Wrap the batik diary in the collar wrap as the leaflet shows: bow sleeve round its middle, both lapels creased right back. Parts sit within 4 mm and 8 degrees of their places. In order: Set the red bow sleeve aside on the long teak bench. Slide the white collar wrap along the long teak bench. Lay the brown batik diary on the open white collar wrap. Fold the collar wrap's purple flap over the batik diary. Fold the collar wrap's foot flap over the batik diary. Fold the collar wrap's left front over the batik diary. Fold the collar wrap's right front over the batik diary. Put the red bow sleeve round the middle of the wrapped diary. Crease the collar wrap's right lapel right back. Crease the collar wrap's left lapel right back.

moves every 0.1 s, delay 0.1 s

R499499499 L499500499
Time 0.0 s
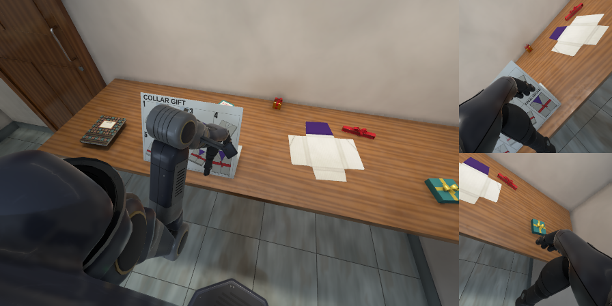C551 R658618276500600500549500587096t515488623i521606624m504606625r487607622l472604602e599620226 L494617341500600500451500413096t515512623i521394624m504394625r487393622l472396602e462633291 E529551

Lm500502500
Li498500500m500519499r500511501l500502501
Li496500500m500544485r500542494l502524507
Li495500500m501554462r502563467l506554496
Lm502540457r503550448l507560468
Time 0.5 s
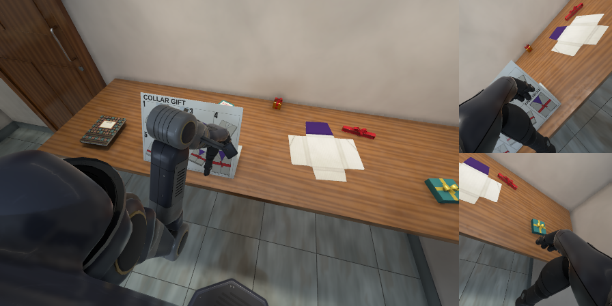C551 R658618276500600500549500587096t515488623i521606624m504606625r487607622l472604602e599620226 L494617341500600500451500413086t515512623i518395624m504429617r487424619l473412608e462633291 E529551

Li498500500m502517470l505537455
Lm501504488l501510466
Lm500501494l500500486
Lm500500495r500499495l500499494
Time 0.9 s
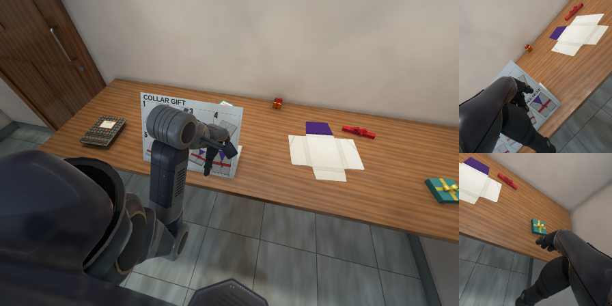C551 R658618276500600500549500587096t515488623i521606624m504606625r487607622l472604602e599620226 L494617341500600500451500413072t515512623i515395624m506457578r490461570l478462563e462633291 E529551

Rm500498500
Ri498500500m500481499r500489501l500498501 Lm500500499r500500498
Ri496500500m500456485r500458494l502476507 Lr500500499
Ri495500500m502446462r502437467l506446496
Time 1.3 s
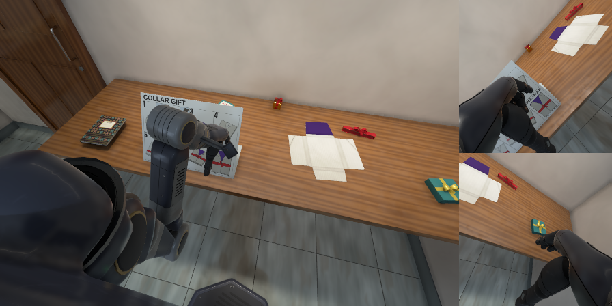C551 R658618276500600500549500587096t515488623i520606624m504593625r487599622l472602604e599620226 L494617341500600500451500413072t515512623i515394624m506457574r490460567l479461560e462633291 E529551

Rm502460457r503451448l507440468
Ri498500500m502484470l505463455
Rl501490466
Rm500499494l500500486
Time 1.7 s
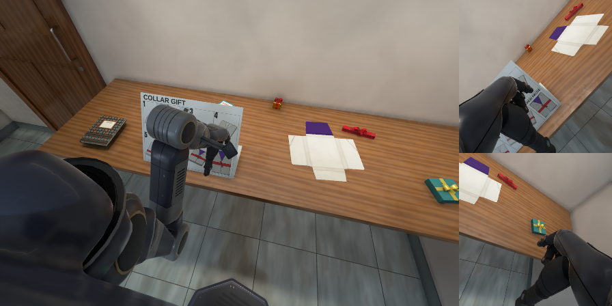C551 R658618276500600500549500587071t515488623i516605624m506544580r490540572l479538570e599620226 L494617341500600500451500413072t515512623i515394624m506457574r490460566l479461560e462633291 E529551

Rm500500496r500500495l500501494
R493498499500498500500m500500497 L498497499500502499500e490498506
R484496498500495501500 L497496498500505499500e475495512
R477495497500494502500 L494496496499506499500e471494512
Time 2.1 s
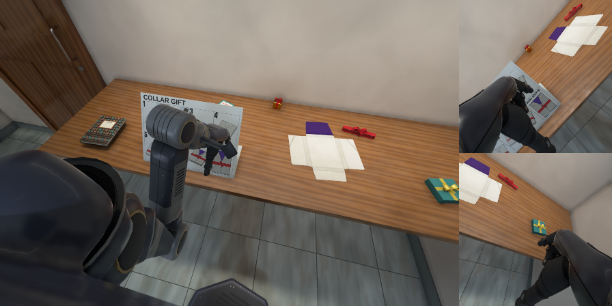C551 R656618276499600500547500588072t515488623i515606624m506544575r490540567l479539560e598621226 L494616341500600500449500414072t515512623i515394624m506457575r490460566l479461560e457633293 E529551

R471493496501492502500 L493495494498508498500e473493510
R461491494501488503500 L492493493497512497500e471491511
R451489493501485504500e494505495 L491491491497515497500e469489512
R444487493500483505500e498503484 L489489489497517497500e470488511
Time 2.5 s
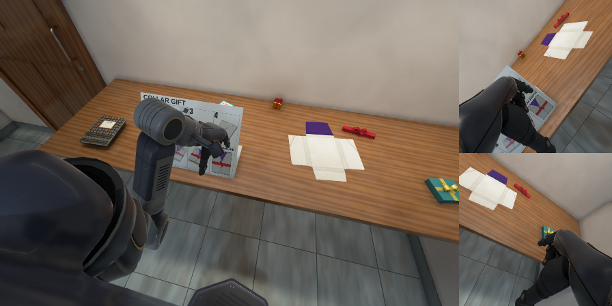C551 R641615274496600501533501594072t515488623i515606624m506544575r490540566l479539560e596623225 L492613339503600497437499423072t515512623i515394624m506457575r490460566l479461560e445629298 E529551

R442486493500482505500e505497468 L489489489496518497500e473487509
R441487492501481505500e508494461 L490489489496519497500e475487508
R441488491501481506500e507492466 L490489489496518497500e477487507
R444489492500483506500e507492475 L491489490496517497500e479488506
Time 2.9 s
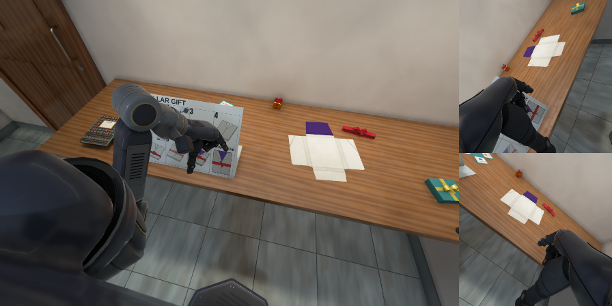C551 R616609271490600500507501600072t515488623i515606624m506544575r490540566l479539560e598621211 L488609334505599491418499443072t515512623i515394624m506457575r490460566l479461560e434623301 E529551

R450489493500484505500e506492482 L492490491497516497500e481488504
R456490494501486505500e507492485 L493492493497514497500e482489503
R466493496500490504500e507492488 L494494494498510498500e485491502
R483497497500495503500e504495493 L496496496499505499500
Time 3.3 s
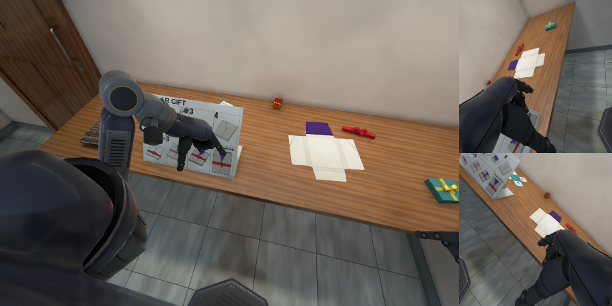C551 R596605269485599497484500599072t515488623i515606624m506544575r490540566l479539560e601618204 L485605330506599485407500463072t515512623i515394624m506457575r490460566l479461560e426619303 E529551

L499498498
R500499499
hold
hold
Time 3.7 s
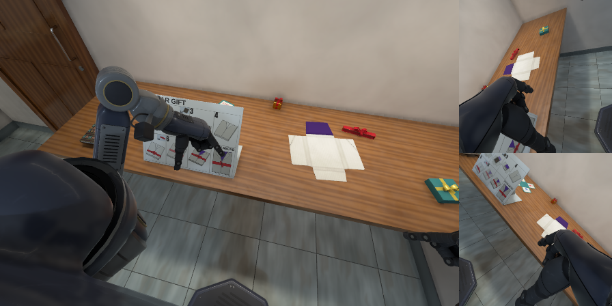C551 R593604268483598497482500598072t515488623i515606624m506544575r490540566l479539560e601617203 L484604330506599484406500465072t515512623i515394624m506457575r490460566l479461560e425618303 E529551

hold
hold
L499500498
R499499499 L499500498
hold
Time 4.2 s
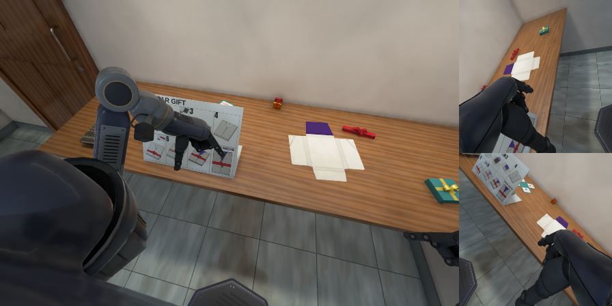C551 R593604268483598497482500598072t515488623i515606624m506544575r490540566l479539560e601617203 L484604330506599484406500465072t515512623i515394624m506457575r490460566l479461560e426618303 E529551

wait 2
R499502499 L499502499
R499507499e500507500 L499506499e499506500
R500513498e501513500 L499512499e499513502
R500518499e502518501 L500518499e499518502
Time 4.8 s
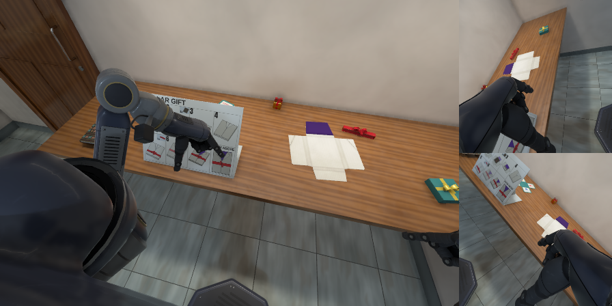C551 R593605268483598497482500598072t515488623i515606624m506544575r490540566l479539560e601619203 L484605330506599484406500465072t515512623i515394624m506457575r490460566l479461560e426620303 E529551

R500522499e499522501 L500523499e501522499
R499527499e495525500 L499527499e503526495
R499526499e495525499 L499525499e502525496
R499522499e499522500 L499521499500500500500e500521499
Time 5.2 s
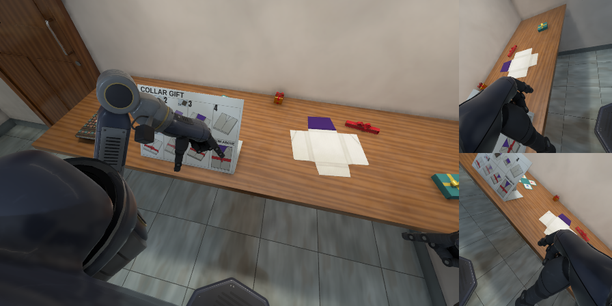C551 R593606268483598497482500598072t515488623i515606624m506544575r490540566l479539560e599620203 L484606330506599484406500465072t515512623i515394624m506457575r490460566l479461560e426621301 E529551

R500520499e501520501 L500520499e500520501
R500520499e501520501 L500521499e500521500
R499519499e502519501 L500519499e500520501
R499519499e502519500 L499519499e500519501
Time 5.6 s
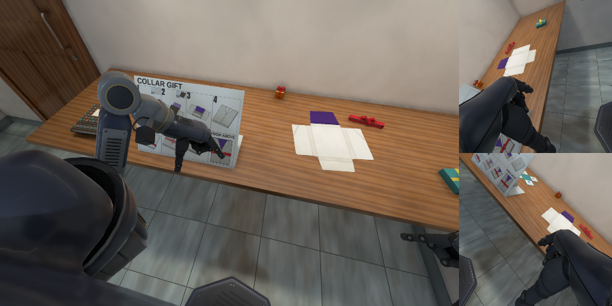C551 R593606268483598497482500598072t515488623i515606624m506544575r490540566l479539560e599620203 L484606330506598484406500465072t515512623i515394624m506457575r490460566l479461560e426621301 E529551

R499519499e501520500 L499520499e500520501
R500520499e501520501 L499520499e500520501
R500521499e500521501 L500520499e500521501
R500521499e500521500 L500521499e500521500
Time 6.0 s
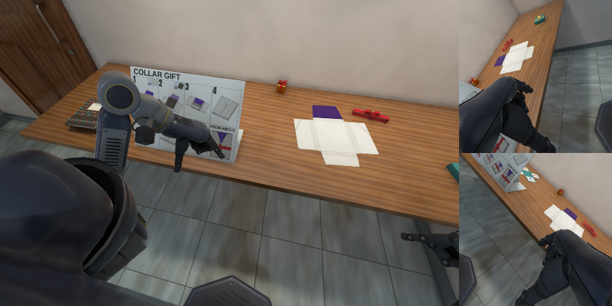C551 R593606268483598497482500598072t515488623i515606624m506544575r490540566l479539560e599620203 L484606330506598484406500465072t515512623i515394624m506457575r490460566l479461560e426621301 E529551

R499520499e501520500 L500520499e500520501
R499520499e501520500 L499520499e500520501
R499519499e501520501 L499519499e500520501
R500516499e504517501 L499517499e499518503
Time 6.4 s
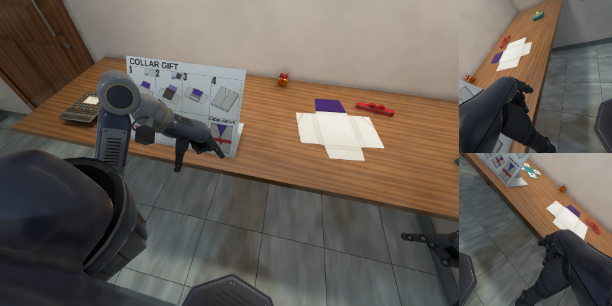C551 R593606268483598497482500598072t515488623i515606624m506544575r490540566l479539560e599620203 L484606330506599484406500465072t515512623i515394624m506457575r490460566l479461560e426621301 E529551

R500511499e506513501 L500511499e497513506
R500506499e504507501 L500505500e498506504
hold
R499500499 L499500499
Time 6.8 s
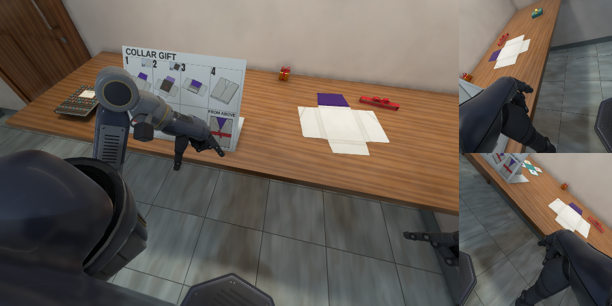C551 R593604268483598497482500598072t515488623i515606624m506544575r490540566l479539560e601617203 L484604330506599484406500465072t515512623i515394624m506457575r490460566l479461560e425618303 E529551

hold
hold
hold
E488499
E462496
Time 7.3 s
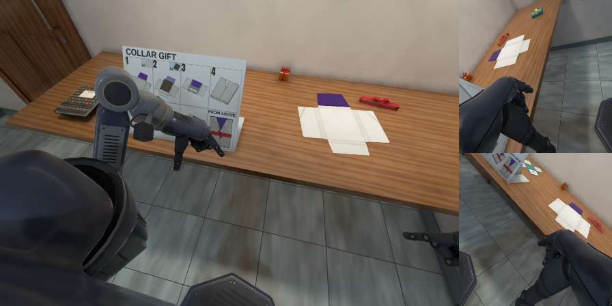C551 R593604268483598497482500598072t515488623i515606624m506544575r490540566l479539560e601617203 L484604330506599484406500465072t515512623i515394624m506457575r490460566l479461560e425618303 E529551

E431493
E408490
E405490
E424492
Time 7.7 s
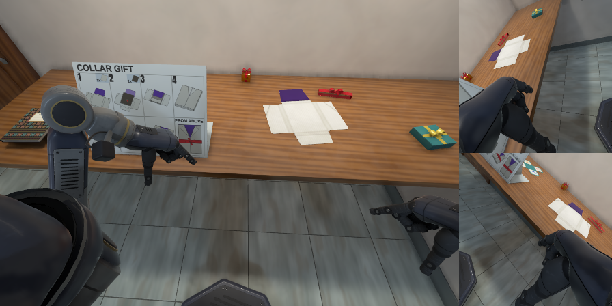C548 R576605297485598491449500586072t515488623i515606624m506544575r490540566l479539560e605618238 L452605317511599487424500435072t515512623i515394624m506457575r490460566l479461560e407619273 E509549

hold
hold
hold
hold
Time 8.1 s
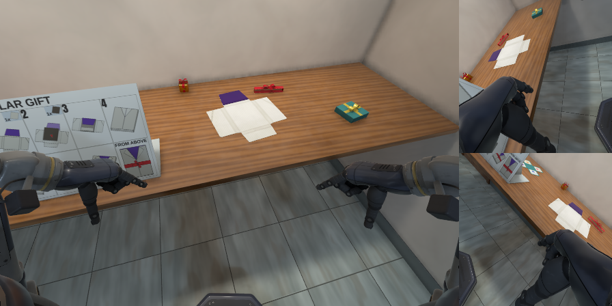C548 R565605307486598489437500578072t515488623i515606624m506544575r490540566l479539560e604618254 L440605309513599489435500424072t515512623i515394624m506457575r490460566l479461560e402619257 E500548

hold
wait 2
Le497498497
Le489492490
Le481485484
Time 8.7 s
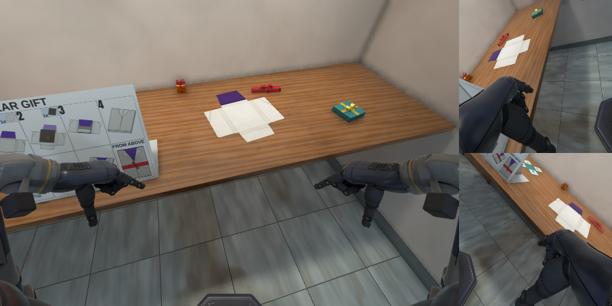C548 R565605307486598489437500577072t515488623i515606624m506544575r490540566l479539560e603618254 L440605308513598489435500424072t515512623i515394624m506457575r490460566l479461560e399618255 E500548

Le479481481
Le479479480
Le480478480
Le487484486
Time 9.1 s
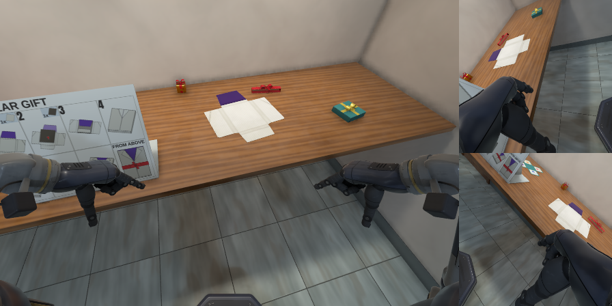C548 R565605307486598489437500577072t515488623i515606624m506544575r490540566l479539560e603618254 L440605309513599489435500424072t515512623i515394624m506457575r490460566l479461560e390608247 E500548

hold
hold
hold
hold
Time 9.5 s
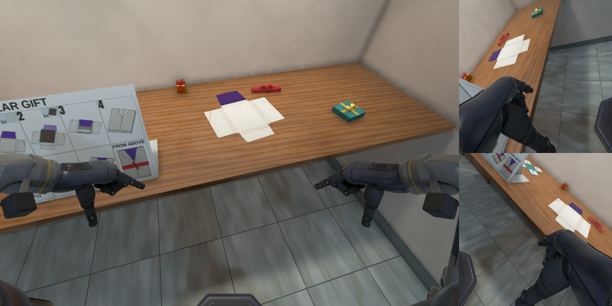C548 R565605307486598489437500577072t515488623i515606624m506544575r490540566l479539560e603618254 L440605309513598489435500424072t515512623i515394624m506457575r490460566l479461560e389607245 E500548

Re508494494
Re517486486
Re521481482
Re521479481
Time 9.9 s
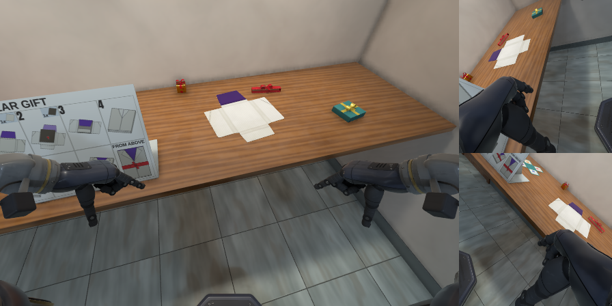C548 R565605307487599489437500577072t515488623i515606624m506544575r490540566l479539560e609613249 L440605309513599489435500424072t515512623i515394624m506457575r490460566l479461560e389607246 E500548

Re520477481
Re516478483
hold
hold
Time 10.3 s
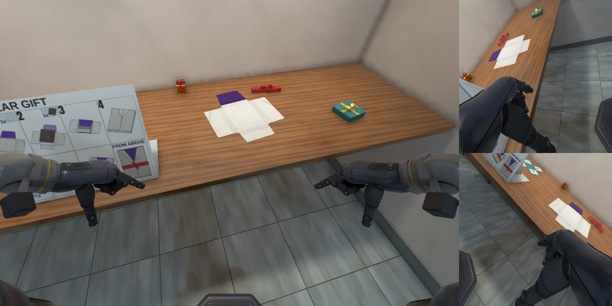C548 R565605307487598489437500577072t515488623i515606624m506544575r490540566l479539560e616605243 L440605309513598489435500424072t515512623i515394624m506457575r490460566l479461560e389607246 E500548

hold
hold
B503497502
B510492506
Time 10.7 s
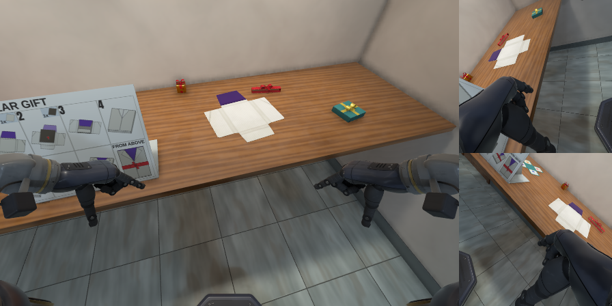C547 R565605307487598489437500577072t515488623i515606624m506544575r490540566l479539560e616606243 L440605309513598489435500424072t515512623i515394624m506457575r490460566l479461560e389607246 E500548

B518485510
B526479514
B533473519
B540469523
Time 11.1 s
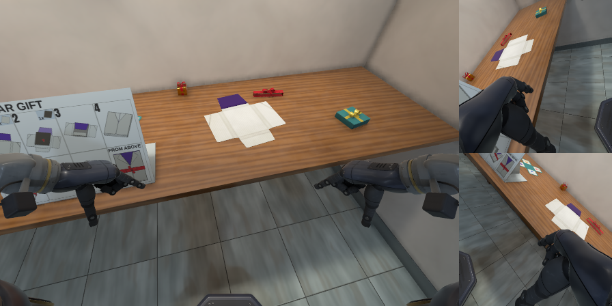C547 R565605308487599489437500577072t515488623i515606624m506544575r490540566l479539560e614606240 L440605309513599489435500424072t515512623i515394624m506457575r490460566l479461560e388607245 E500548

B545465525
B549462527
B551460529
B552459530
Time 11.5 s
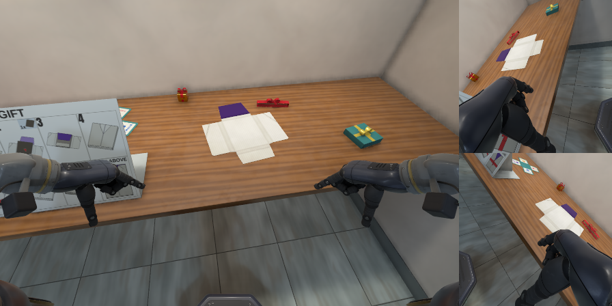C548 R565605308487598489437500577072t515488623i515606624m506544575r490540566l479539560e616606243 L440605309513599489435500424072t515512623i515394624m506457575r490460566l479461560e389607246 E500548

B552459530
B551460529
B548462527
B544465525
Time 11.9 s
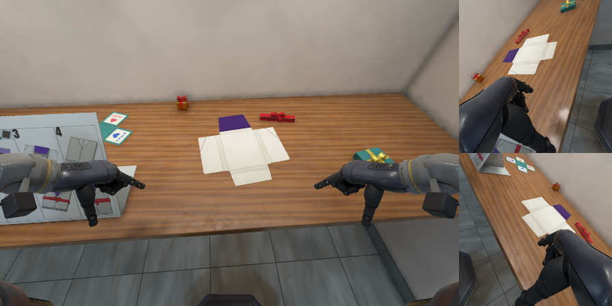C548 R565605307486598489437500577072t515488623i515606624m506544575r490540566l479539560e615606242 L440605308513599489435500424072t515512623i515394624m506457575r490460566l479461560e389607245 E500548

B539470522
B532475518
B525480514
B517485510
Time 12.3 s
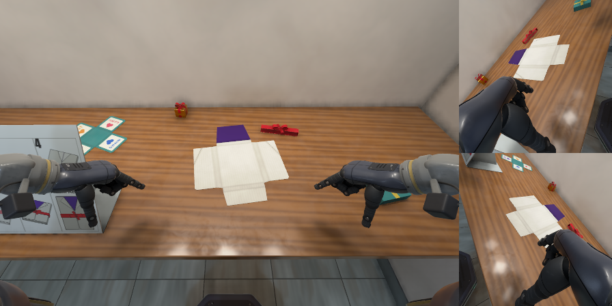C548 R565605307486598489437500577072t515488623i515606624m506544575r490540566l479539560e615606242 L440605308513599489435500424072t515512623i515394624m506457575r490460566l479461560e388607244 E500548

B509492505
hold
hold
hold
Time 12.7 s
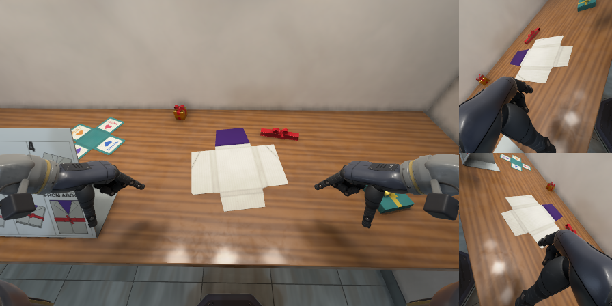C548 R565605307486598489437500577072t515488623i515606624m506544575r490540566l479539560e616606242 L440605308513599489435500424072t515512623i515394624m506457575r490460566l479461560e389607245 E500548

hold
hold
hold
hold
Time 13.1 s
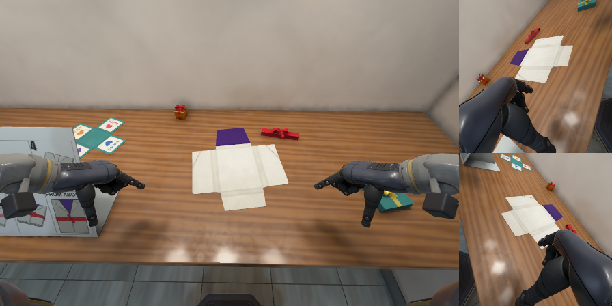C548 R565605307486598489437500577072t515488623i515606624m506544575r490540566l479539560e616606242 L440605309513598489435500424072t515512623i515394624m506457575r490460566l479461560e389607245 E500548

hold
R498502515500504500500t500504501i500496501
R497505533500508500500t500512501i500489501
R496507544500510500500i500488501
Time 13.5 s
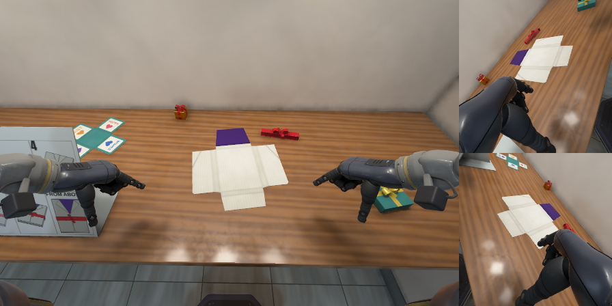C548 R564607317486598490443500582059t515496624i515597625m506544575r490540566l479539560e616605248 L440605309513599489435500424072t515512623i515394624m506457575r490460566l479461560e389607246 E500548

R496507550500512500500t500511499i500487495e502492532
R495508555501514500500t500510494i500487487e500490535
R494510558501515500500t500513486i500487483e497491537
R494511562501516500500t501511484i501490488
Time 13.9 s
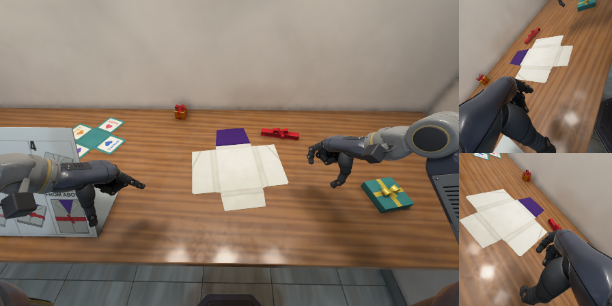C548 R562611342483598492461501592034t516512615i516578610m506544575r490540566l479539560e616601263 L440605308513599489435500424072t515512623i515394624m506457575r490460566l479461560e389607246 E500548

R494511564501517499500t501510488i501490495
R494512565501517499500t501510495i501497499
R494513565501516500500t500505499e483489541
R494514562501516500500t500503499i501494498m500500499r500501499l500500499e481488539
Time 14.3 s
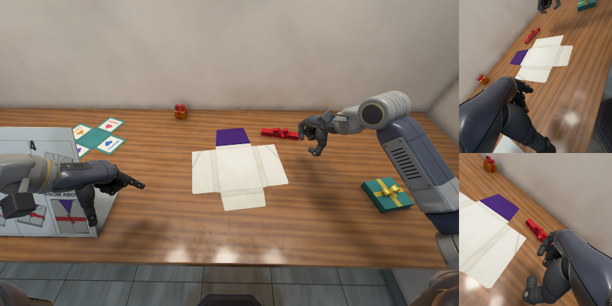C548 R560616367482598495481501598022t517521607i517573608m506544575r490540566l479539560e610596281 L440605308513599489435500424072t515512623i515394624m506457575r490460566l479461560e389607245 E500548

R495514560502516499500t500499500i500497500r500501500l501500500e477489537
R495515556502515499500t500502500e474490535
R495516550501513500500t500502499i500498500e473491531
R496519541501512500500t500508497i501492497m500500498r500500497l500500498e475495524
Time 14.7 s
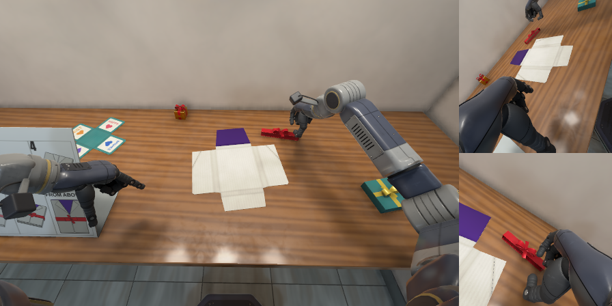C548 R558624394482598499505501600018t517524606i517568607m506544574r490541566l479539560e600592297 L440605308513599489435500424072t515512623i515394624m506457575r490460566l479461560e389607245 E500548

R497519530502510500500t500501500i500498500m500500501r500499500l500500499e479499517
R499512516502506499500i499503501m500500501l500500501
R500504505i499505502l500500501
hold
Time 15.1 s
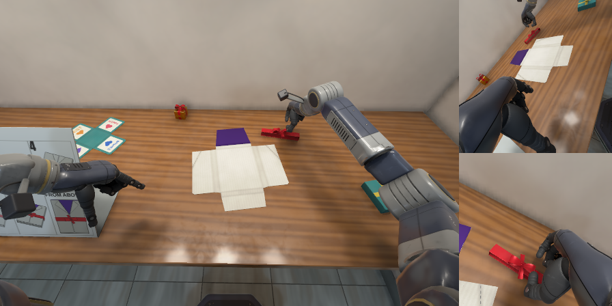C548 R558628400483599502512500599017t516524606i517569607m506544574r490540566l479539560e594591301 L440605308513599489435500424072t515512623i515394624m506457575r490460566l479461560e389607245 E500548

hold
R502506500
R503512501
R503517501
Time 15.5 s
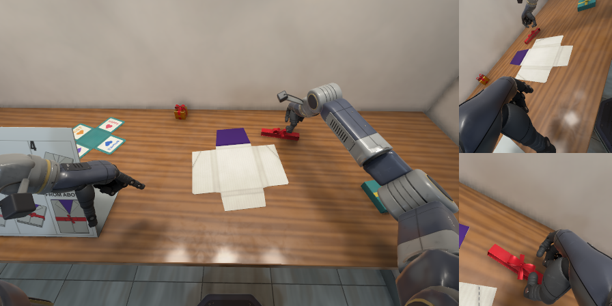C548 R558632401483599502512500599018t516524606i517570608m506544574r490540566l479539560e594592301 L440605308513598489435500424072t515512623i515394624m506457575r490460566l479461560e389607245 E500548

R502518501
R502517500
R501514499
R501508499
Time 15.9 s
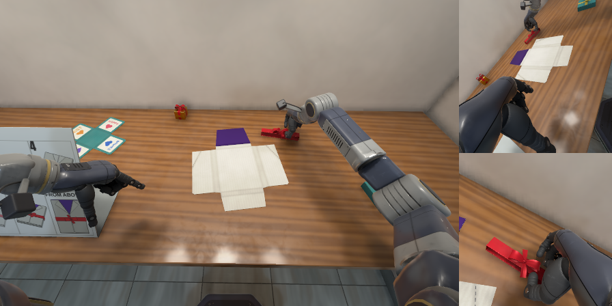C548 R559638401483599502512500599018t516524606i517570608m506544574r490540566l479539560e592595300 L440605308513598489435500424072t515512623i515394624m506457575r490460566l479461560e389607245 E500548

hold
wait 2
Rt501505500i501495500
hold
Ri501495500
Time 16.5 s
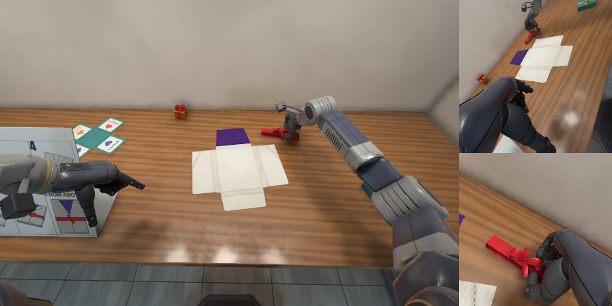C548 R559639401483599502512500599013t517527606i518566608m506544574r490540566l479539560e592596300 L440605308513598489435500424072t515512623i515394624m506457575r490460566l479461560e389607245 E500548

Ri500495500
Rt500501500i500495500
Rt500502500i500495500
Rt500503500i501495500
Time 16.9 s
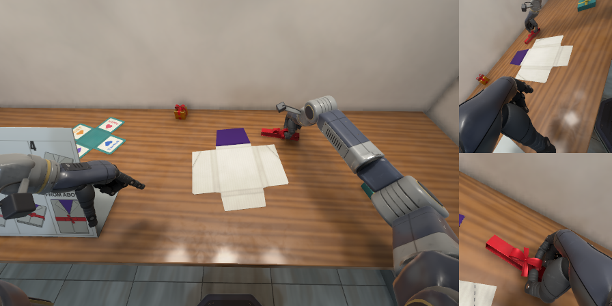C548 R559639401483599502512500599007t517530606i518560608m506544574r490540566l479539560e592596300 L440605308513598489435500424072t515512623i515394624m506457575r490460566l479461560e389607245 E500548

Rt500504500i501495500
Rt500504500i501495500
Rt500501499i500498498
Rt501505497i501494496m500500497r500501498l500500498
